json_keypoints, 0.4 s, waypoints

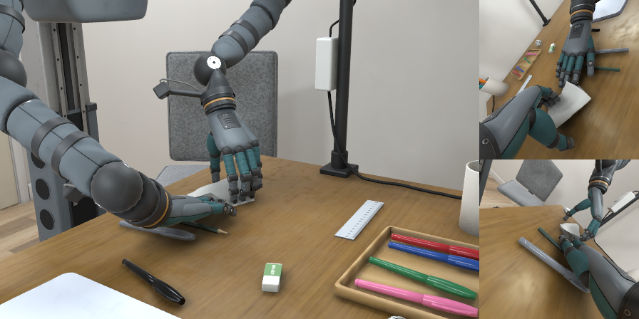R 390 -154 699, 4 24 -97, -13 96 24, 33, tips 55 104 74, 26 147 93, 4 157 97, -18 146 97, -40 123 85. L 355 5 757, -4 2 -100, -86 51 4, 79, tips 15 1 124, 21 -94 125, 4 -93 125, -12 -95 121, -28 -96 107. Camera 869 -703 1085, -54 79 -30, 83 56 -2
{"right": {"points": [384.5, -183.4, 815.0, 393.3, -179.6, 692.4, 386.2, -128.5, 705.0], "thumb": [55.3, 103.8, 74.1], "index": [26.4, 146.6, 92.8], "middle": [3.8, 157.3, 96.9], "ring": [-17.8, 145.8, 96.8], "little": [-39.6, 122.5, 84.7]}, "left": {"points": [359.0, 2.7, 876.5, 311.7, 30.7, 758.7, 397.3, -19.8, 754.4], "thumb": [14.9, 1.1, 124.5], "index": [20.9, -93.6, 125.1], "middle": [3.6, -93.2, 124.8], "ring": [-12.4, -95.1, 121.2], "little": [-27.6, -95.8, 106.7]}}

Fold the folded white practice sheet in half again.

{"right": {"points": [383.6, -181.1, 810.4, 392.2, -179.5, 688.2, 385.6, -131.6, 698.3], "thumb": [56.0, 104.3, 74.2], "index": [26.8, 143.3, 97.2], "middle": [4.1, 153.4, 101.7], "ring": [-17.8, 144.9, 96.9]}, "left": {"points": [361.3, -0.8, 873.8, 310.6, 23.3, 756.3, 401.5, -21.1, 751.6], "thumb": [14.9, 1.0, 124.5], "index": [20.9, -94.4, 124.5], "middle": [3.6, -95.6, 125.3], "ring": [-12.4, -95.3, 121.2], "little": [-27.6, -96.2, 106.5]}}
